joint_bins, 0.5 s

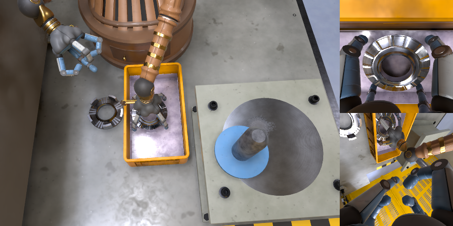R joints 15 -22 1 121 49 -75 -66, 511 -156 411, 54 60 -59, 40 43 81, 15, tips 0 0 179, 34 0 132, 0 34 132, -34 0 132. L joints -16 20 -17 39 7 -59 73, 557 27 43, 0 1 -100, -71 -71 0, 195, tips 0 110 179, 110 0 179, 0 -110 179, -110 0 179. Torso joints 6. Camera 1041 99 1236, -37 2 -93, 6 100 0

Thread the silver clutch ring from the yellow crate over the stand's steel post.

128 128 128 128 128 128 128 19 128 128 128 128 128 128 128 128 128 128 128 128 128 128 128 127 128 129 128 243 128 122 128 121 128 128 128 135 128 135 128 128 128
